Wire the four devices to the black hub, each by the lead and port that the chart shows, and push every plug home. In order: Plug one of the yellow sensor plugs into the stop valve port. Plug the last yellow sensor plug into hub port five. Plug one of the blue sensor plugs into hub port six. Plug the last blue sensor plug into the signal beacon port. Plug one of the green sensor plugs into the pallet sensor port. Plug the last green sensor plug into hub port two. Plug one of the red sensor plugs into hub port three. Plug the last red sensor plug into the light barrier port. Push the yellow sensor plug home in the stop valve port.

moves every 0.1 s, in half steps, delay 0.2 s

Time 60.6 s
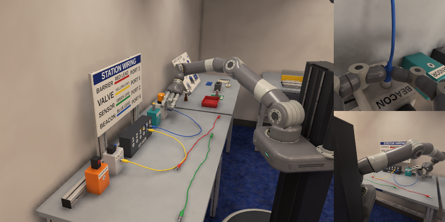C523 R504661630473580446486441420005t500483657i530600675m500512659r470598675e592586600

Rt500511494m500483490r500499500
Rt500504498m500494497r500499500
R497498497t500499500m500501500r500501500
Rt500498500m500502500r500501500
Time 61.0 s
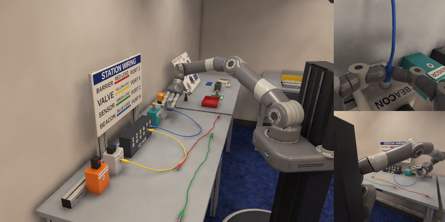C523 R504661629473580446486441420006t500483657i530600675m500512659r470597676e592585600

Rt500497499m500503499
Rt500496499m500504499
Rt500492500i500512493m500509500r500513492
R500500500t500491501i500514491m500508501r500515491
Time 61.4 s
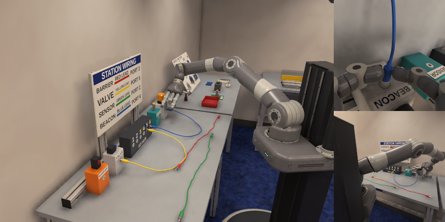C523 R504660629473580446486441420011t500480657i530600675m500514659r470598675e592585600

Rt500496501i500513491r500516490
Ri500509493m500503501r500514490
R503496500t500502500i500512491r500511491
R512476508i500510492r500508493
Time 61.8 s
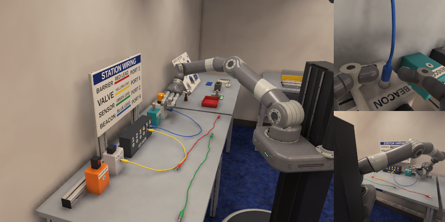C523 R504660629473580446486441420026t500473658i530614666m500522660r470615665e592585599

R524454514500502500500t500501500i500507494r500505495
R538440499502508499500
R547434479504514499500i500502498r500502498
R547448466507520496500
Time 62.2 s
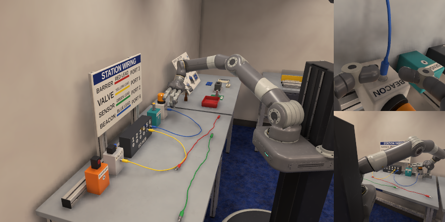C523 R507654631472580447485442420025t500474658i530623658m500523660r470623658e594582599

R539478459509526495500
R535498458509530495500
R537498456509532495500
R541500450512536493500t500502499i500498502m500496498r500499501
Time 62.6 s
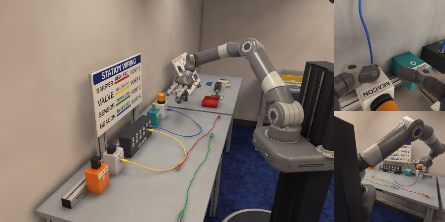C523 R516646623466584457470447421025t500474658i530625657m500523660r470624657e608560592

R545506439512542490500t500502500i500500501m500499500r500501500e542416413
R550508432511546488500t500503499i500498502m500495498r500498502e534422401
R553508432511548485500t500506498i500494505m500492497r500493506e523428390
R553508430510550484500t500501500i500499500m500499500r500499500e517438387
